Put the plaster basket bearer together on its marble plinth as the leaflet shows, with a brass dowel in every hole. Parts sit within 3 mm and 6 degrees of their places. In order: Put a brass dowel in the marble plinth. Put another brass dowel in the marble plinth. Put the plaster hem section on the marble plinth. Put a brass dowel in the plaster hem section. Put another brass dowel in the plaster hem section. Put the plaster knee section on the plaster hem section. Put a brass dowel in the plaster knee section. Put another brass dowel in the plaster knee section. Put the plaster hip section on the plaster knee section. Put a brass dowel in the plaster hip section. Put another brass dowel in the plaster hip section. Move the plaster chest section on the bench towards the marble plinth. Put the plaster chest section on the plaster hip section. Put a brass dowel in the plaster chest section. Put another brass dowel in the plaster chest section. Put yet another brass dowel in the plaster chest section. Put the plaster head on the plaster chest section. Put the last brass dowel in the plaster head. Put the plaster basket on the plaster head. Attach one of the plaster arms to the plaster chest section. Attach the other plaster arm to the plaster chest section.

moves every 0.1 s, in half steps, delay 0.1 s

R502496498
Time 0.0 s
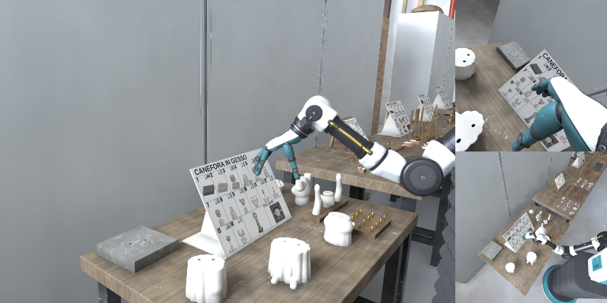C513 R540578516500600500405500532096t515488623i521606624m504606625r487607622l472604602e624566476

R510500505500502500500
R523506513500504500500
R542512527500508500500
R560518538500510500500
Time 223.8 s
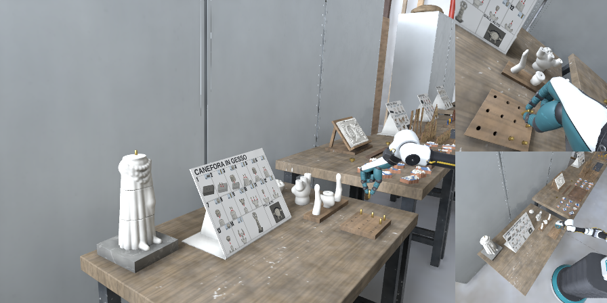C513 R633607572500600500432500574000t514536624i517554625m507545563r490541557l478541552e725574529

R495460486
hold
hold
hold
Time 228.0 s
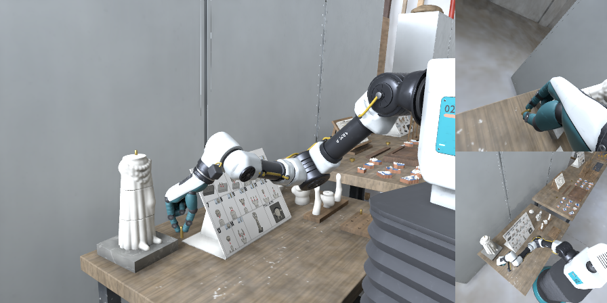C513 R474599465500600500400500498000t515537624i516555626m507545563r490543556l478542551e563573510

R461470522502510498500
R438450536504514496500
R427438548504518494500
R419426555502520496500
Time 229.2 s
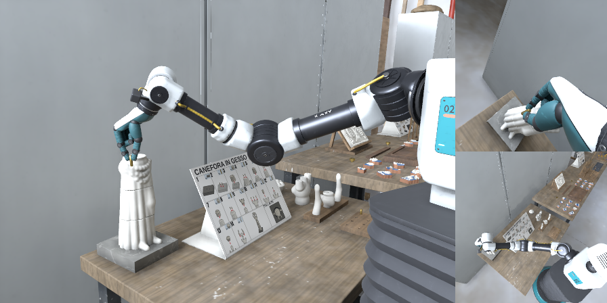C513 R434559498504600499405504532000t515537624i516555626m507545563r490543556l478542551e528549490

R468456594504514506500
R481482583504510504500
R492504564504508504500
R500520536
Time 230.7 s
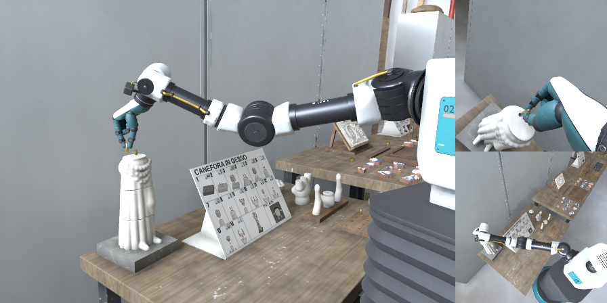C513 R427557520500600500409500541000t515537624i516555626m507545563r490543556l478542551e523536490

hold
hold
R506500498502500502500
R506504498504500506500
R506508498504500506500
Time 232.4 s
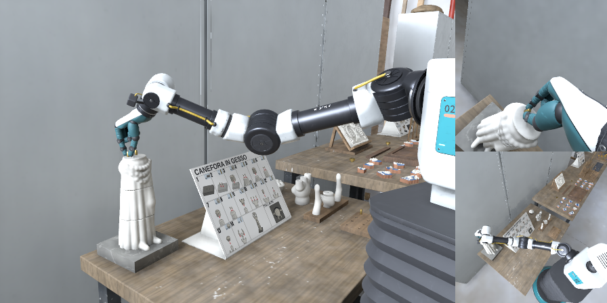C513 R428563520496600502409496541000t515537624i516555626m507545563r490543556l478542551e527542494

hold
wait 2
Rt502509497
R506494500t501504499i501495499
Rt500499500i500501500
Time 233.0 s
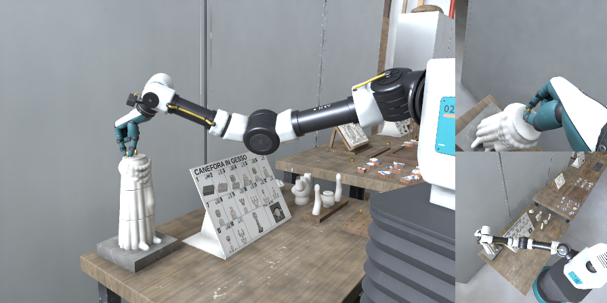C513 R428563519497600502409496541000t515537624i516555626m507545563r490543556l478542551e527542493

R504492500t500498500i500502500
R504490498t500496500i499504500
R508476494500496500500t500490499i498511499m500499503r500499502l500499502
R513462491500492500500t500491500i499510499r500497504l500499503
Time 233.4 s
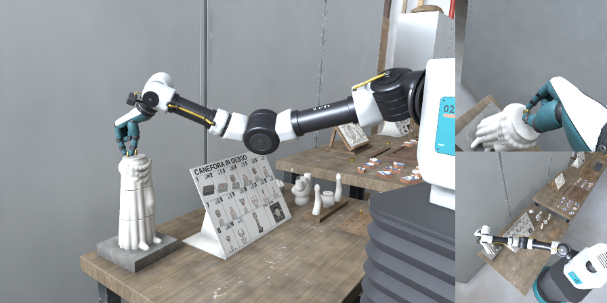C513 R428563520497600502409496541003t515534625i516558626m507545563r490543556l478542551e527542493

R519448483500490500500t500495500i499507500m500499507r500498506l501498505
R528444476500488500500i500502500r500499504l501499503
R532448472500488498500m500500503l501498504
R530460476498492498500m500500502r500500502
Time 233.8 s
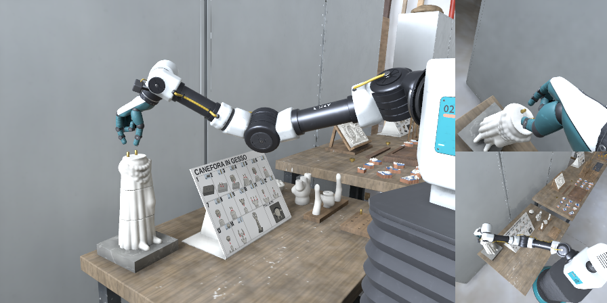C513 R431554517496600502406496535014t515527624i515567626m507544569r490541561l478540555e528541496

R517476483m499500502r500500502l500499503
Rr500500502
Rm500500502r500500502
Rm500500502r500500502
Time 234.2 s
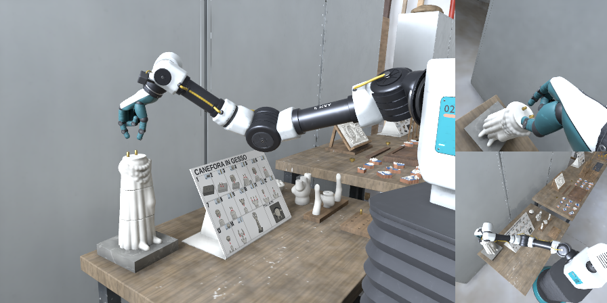C513 R434549513497600501405497532013t515527624i515567625m506544571r490540564l478539559e528541498

Rm500500502
Rt500499500i500501500m500500502
Rt500491502i500511502m499500511r500500503l501500502
Rt500477502i501521502m498514535r499502527l502497513
Rt500468499i504532499m497544548r497526551l499510539
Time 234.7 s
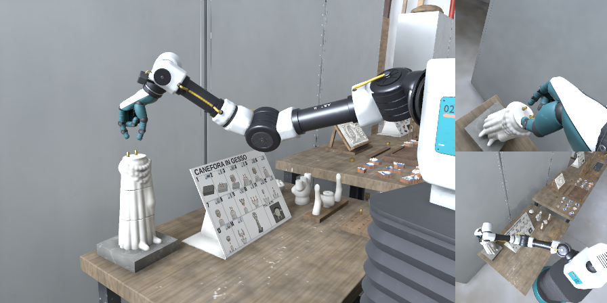C513 R434549513497600501405497532016t515525625i515570626m506543576r490540566l479539559e528541498

Rt500471497i504527497m498558539r496559550l494541547
Rt500481497i505518497m500550517r498559529l491562530
Rm501522501r500542506l494554505
Rt500497499m501509499r501514498l498529493
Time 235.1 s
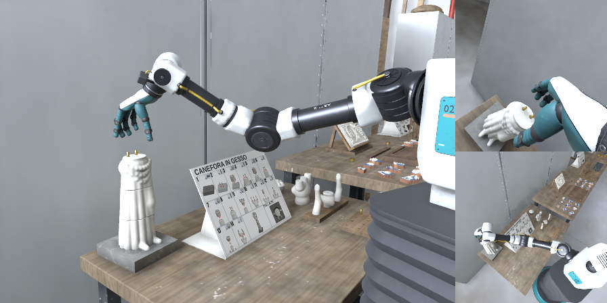C513 R434549513498600501405497532095t515491624i519604625m504597626r487589623l474574610e528541498

Rr501507498l500511495
B499499497
Rr500503500 B494497490
B488493479
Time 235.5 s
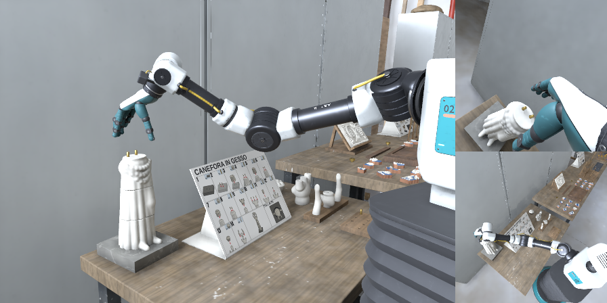C513 R434549514497600501405497532096t515488623i521605624m504606625r488606621l472604603e529541499

R510494505 B481490467
B475487457
B470484448
B467482441
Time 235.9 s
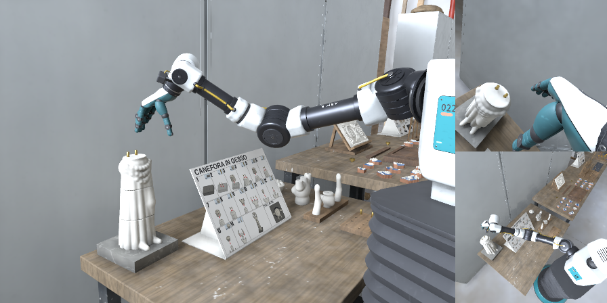C513 R448549539498600502409497541096t515488623i521605624m504606625r488607622l472604603e541541516

B463480435
B459479430
B458479427
B459479428
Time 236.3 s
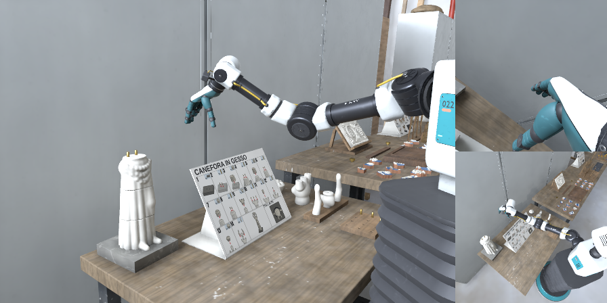C513 R483550587498600502418497558096t515488623i521605624m504606625r488607622l472604603e570541546

B459479428
B460480431
B464482438
B467483443
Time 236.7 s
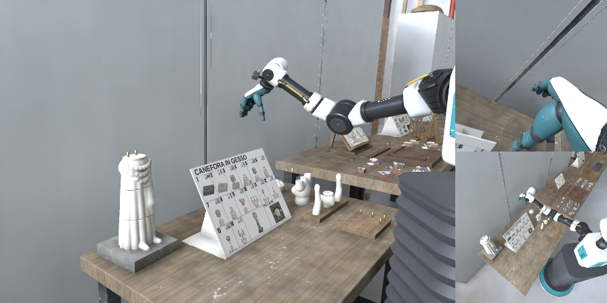C513 R533549631498600502433497574096t515488623i521605624m504606625r488607622l472604603e608541571

B473486452
B478488460
B484491471
B490494483
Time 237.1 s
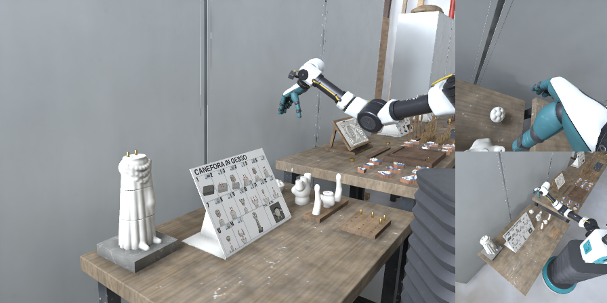C513 R573549654498600502445497583096t515488623i521605624m504606625r488607622l472604603e638541584

hold
hold
B500500500
hold
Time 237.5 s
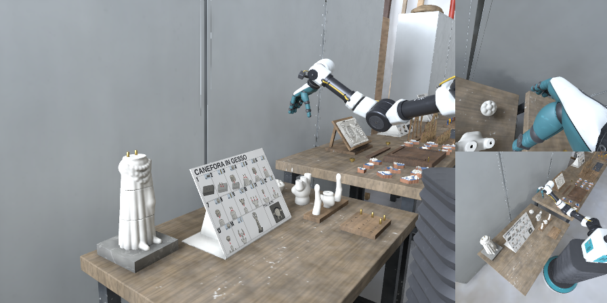C513 R581549658498600502447497585096t515488623i521605624m504606625r488607622l472604603e644541586

hold
hold
hold
hold
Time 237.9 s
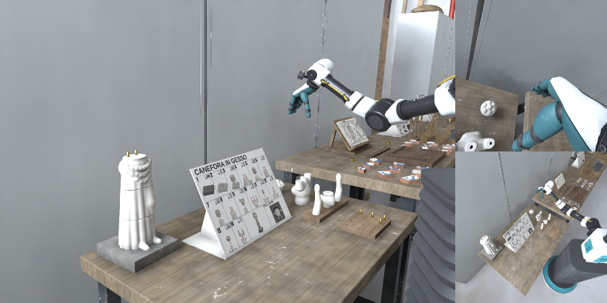C513 R582549658499600502448497585096t515488623i521605624m504606625r488607622l472604603e644541586

R499522488500498500500
R497552482498494498500
R498584474498492496500
R498600468498490496500
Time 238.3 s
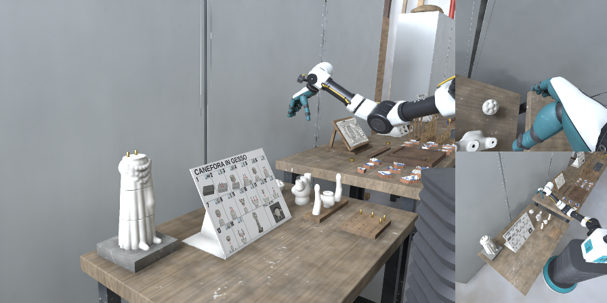C513 R581553657499600502447498585096t515488623i521605624m504606625r488607622l472604603e647544586

R501616458498486498500
R503620454498484500500
R509622450498484500500
R513618449498484500500
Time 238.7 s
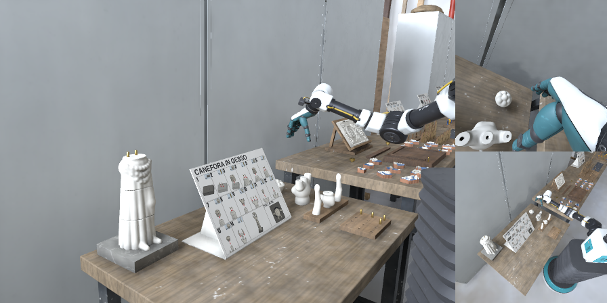C513 R581578649502600501438500579096t515488623i521605624m504606625r488607622l472604603e659553585

R515610449498486502500
R515596453498486504500
R512576467
R507556480500496502500
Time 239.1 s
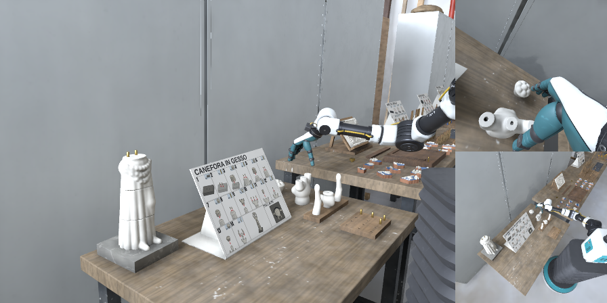C513 R583602639501600500430500572096t515488623i521605624m504606625r488607622l472604603e671560583

R502530492
R502508496
hold
hold
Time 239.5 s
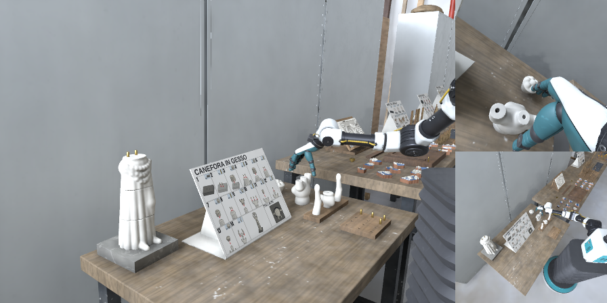C513 R584610637500600500429500571096t515488623i521605624m504606625r488607622l472604603e673564581

hold
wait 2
R498496500
hold
hold
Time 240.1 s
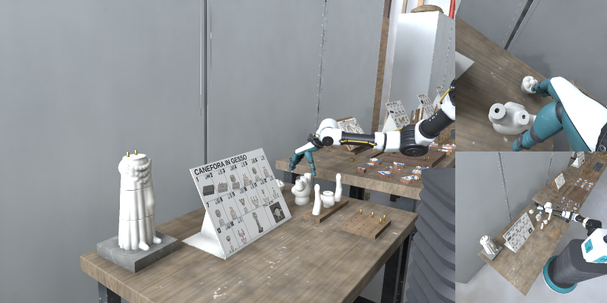C513 R584610637500600500429500571096t515488623i521605624m504606625r488607622l472604603e673564581

hold
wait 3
R500512498500498500500
R500530498
R500546498
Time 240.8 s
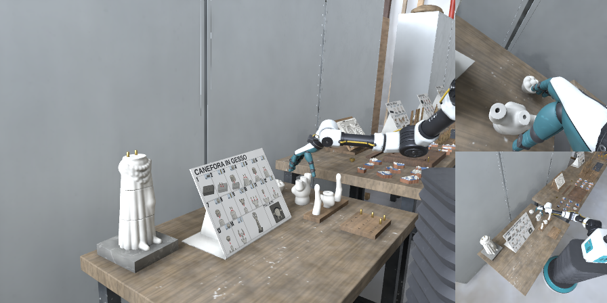C513 R584612637500600500429500570096t515488623i521605624m504606625r488607622l472604603e672564580

R502554498
R502556496
R500556496
R500548498
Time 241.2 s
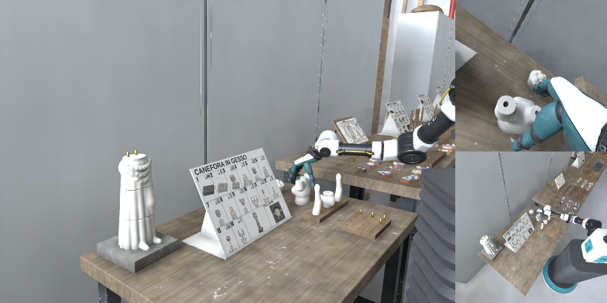C513 R584624637500600499429500570096t515488623i521605624m504606625r488607622l472604603e669569576

R502536498
R500518498
hold
hold
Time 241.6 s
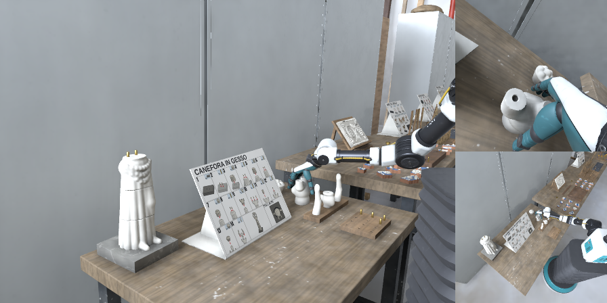C513 R584631637500600500429500570096t515488623i521605624m504606625r488607622l472604603e666573572

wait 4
Rt500504501i500497501m500498500r500498500l500498501
Rt500510501i500495501m500495500r500495500l500497502
Ri500495501
Rt500507501i500498500m500495500r500495500
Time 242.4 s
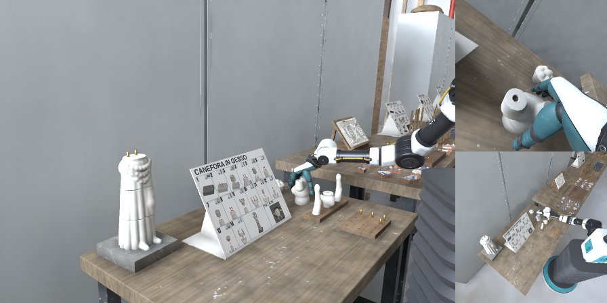C513 R584631637500600500429500570096t515492624i521601626m504604625r488604622l472602604e666573572

Rt500506500i500502499m500495500r500495500l501497501
Rt500506500m500495500r500495500l501497502
Ri500504498m499495500r500495500l500498501
Rt500499500i500504498m499495500r500495500l500501500
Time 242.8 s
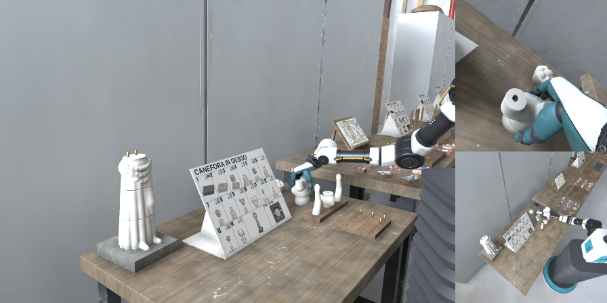C513 R584631637500600500429500570080t515501624i521595627m505597625r488598622l472599605e666573572

Rt500499500i500509498m500495500r500495500l500499500
Rt500510501i500505499m500498500r500499500l500497501
Rt501523499i500497500m500495500r500501500
Rt501534497i500488502m500492500
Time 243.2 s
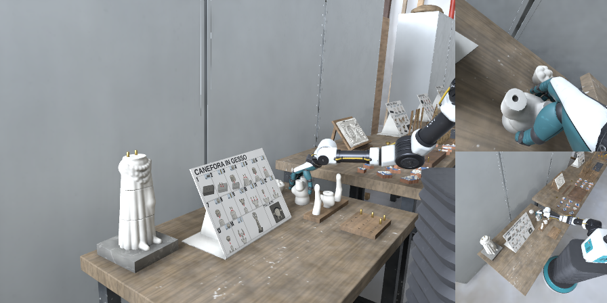C513 R584631637500600500429500570081t515501624i521599626m504595625r488593622l473595607e666573572

Ri500488502m500490500
Rt500529496i500490502m501482499r500494500l500501500
hold
hold
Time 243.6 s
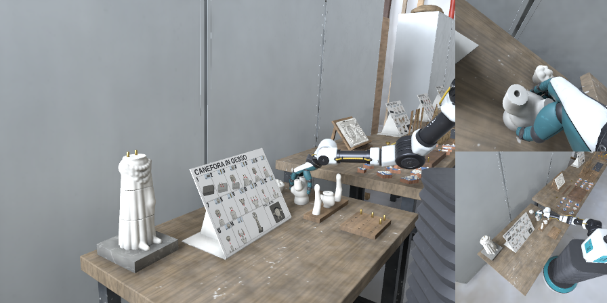C513 R584631637500600500429500570073t516508625i521594627m503598625r488594622l473593608e666573572

Rr501494500l500499500
Rt499530496m501483499
Rl500501500
hold
R502490498
R500472496500498498500
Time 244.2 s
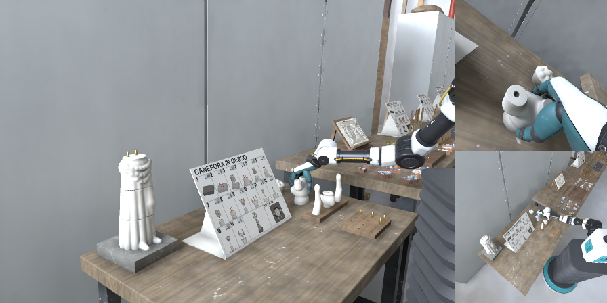C513 R584631637500600500429500570073t516507625i521593628m504597625r488592621l473594608e666573572

R497454490500494498500
R488442473502484500500
R483442455502472500500
R478446435500462500500t498530495
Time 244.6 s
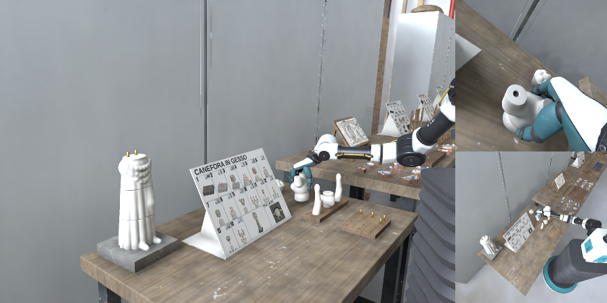C513 R583625635500600500425500566073t516507625i521593628m504597625r488592621l473594608e669571575

R473446424500454500500
R469446418502450502500
R469440418502450504500
R471438416502450504500
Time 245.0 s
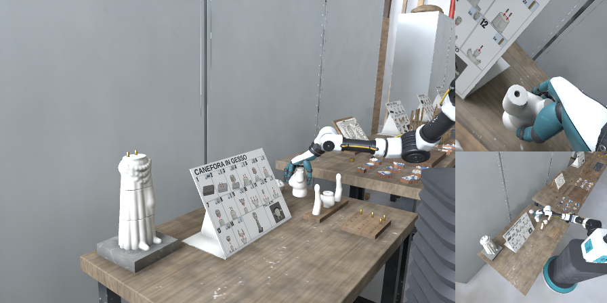C513 R577615621500600501409499540073t516507625i521593628m504596625r487592621l473594608e673568577

R473436414502450506500
R477440410502450506500
R483448411502450506500
R491460409500450506500
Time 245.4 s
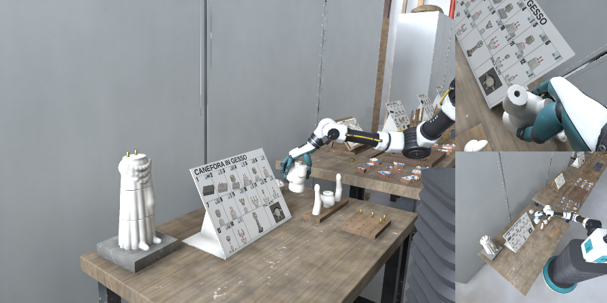C513 R572604604496600502400496507073t515507625i521593628m504596625r487592621l473594608e675565580

R502476408500450504500
R516496407498450502500
R528510410498450500500
R541522414500450496500
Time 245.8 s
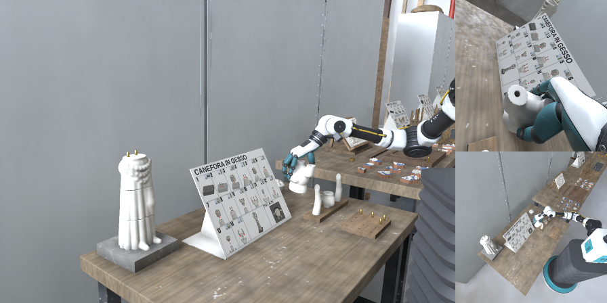C513 R572601585493600501405493471073t515507625i521593628m504596625r487592621l473594608e676564580

R551530417502450494500
R557536423500452492500
R556534431500456492500
R549528445500462494500
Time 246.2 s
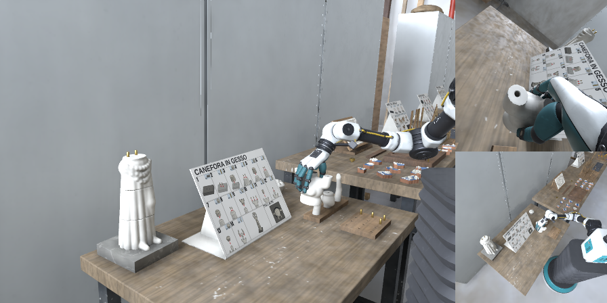C513 R582607569497600500420497440073t515507625i521593628m504596625r487592621l473594608e680566579

R538518460500472496500
R521506479
R506496492500496498500i499492501m500484499
hold
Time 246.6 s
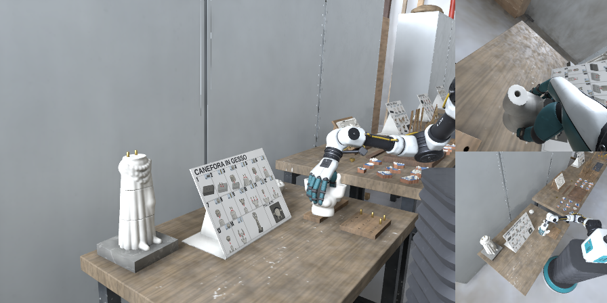C513 R590613561500600500434500425073t515507624i521593628m504596625r487592621l473594608e683568577

hold
hold
hold
R500494496
R500496496
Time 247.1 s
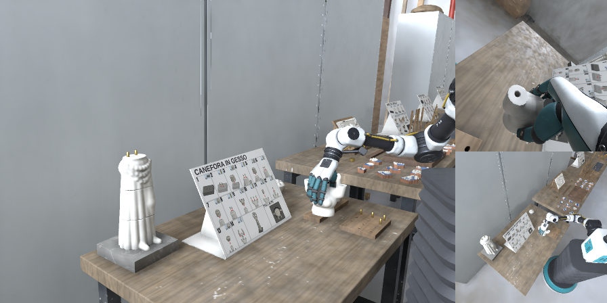C513 R590613561500600500434500425073t515507624i521593628m504596625r487592621l473594608e683568577

hold
hold
hold
B501500501
B505503508
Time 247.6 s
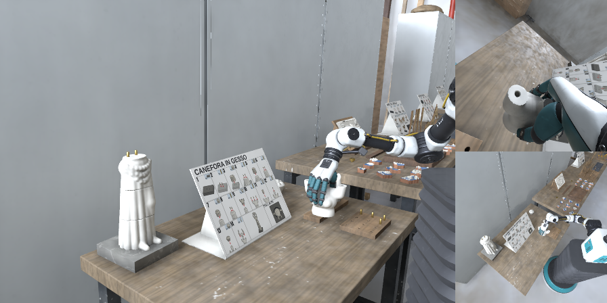C513 R590613561500600500434500425073t515507624i521593628m504596625r487592621l473594608e683569576

B511507520
B518511532
B525516544
B530519553
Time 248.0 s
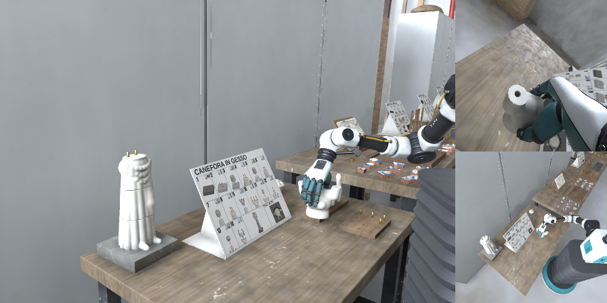C513 R584613556500600500437500422073t515507624i521593628m504596625r487592621l473594608e672569574

B535523563
B538525568
B540527573
B541528575
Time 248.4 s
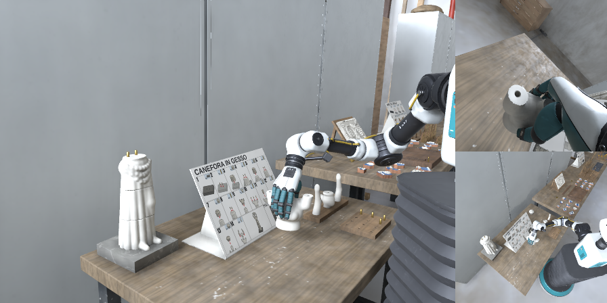C513 R550613527500600500454500411073t515507624i521593628m504596625r487592621l473594608e636569565

B542528575
B541527573
B539526570
B536523565
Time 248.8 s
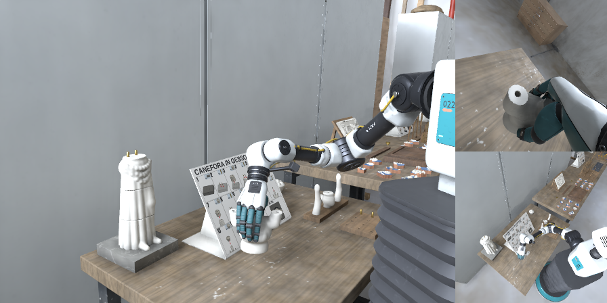C513 R521613488500600500475500403072t515507624i521592628m504595625r487592621l473594608e596569544

B531520556
B526517546
B519512534
Rt500531496i499494501m499486499r502495501 B512508523
